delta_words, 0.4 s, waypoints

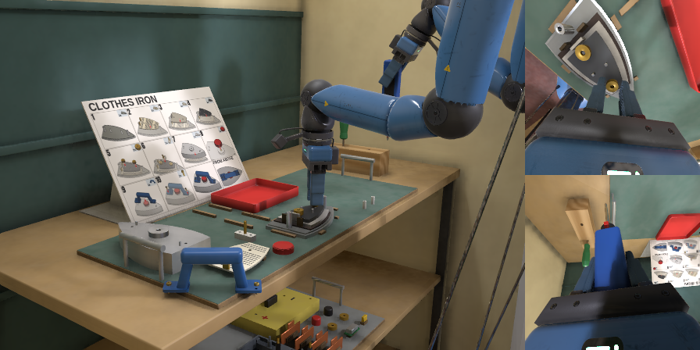R 340 138 1528, -45 86 22, -44 0 -90, 46. L 120 367 1191, 0 100 0, -10 0 100, 27. Base. Camera 427, 0 26 97, 100 -1 0

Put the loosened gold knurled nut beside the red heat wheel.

R up 1 close 10 L right 0 cw 45 close 27 B500500500
